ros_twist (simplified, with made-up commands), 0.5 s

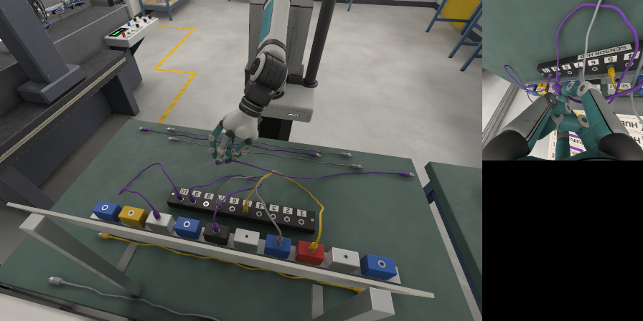R 644 -55 149, 41 -37 -84, 90 30 31, 22, tips 0 23 110, 9 -2 144, -16 -18 82, -5 8 144, -23 -8 146. Base. Camera 1047 88 619, -65 -15 -75, -22 97 0

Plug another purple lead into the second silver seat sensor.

twist: {linear: {x: 0.162, y: 0.093, z: 0.069}, angular: {x: 0.79, y: -0.54, z: -0.49}}
gripper: {position: 0.019}
thumb: {thumb_x: 0.000, thumb_y: 0.000, thumb_z: 0.000}
index: {index_x: 0.000, index_y: 0.000, index_z: 0.000}
middle: {middle_x: 0.000, middle_y: 0.000, middle_z: 0.000}
ring: {ring_x: 0.000, ring_y: 0.000, ring_z: 0.000}
little: {little_x: 0.000, little_y: 0.000, little_z: 0.000}
cmd_vel: {linear: {x: 0.000, y: 0.000}, angular: {z: 0.000}}
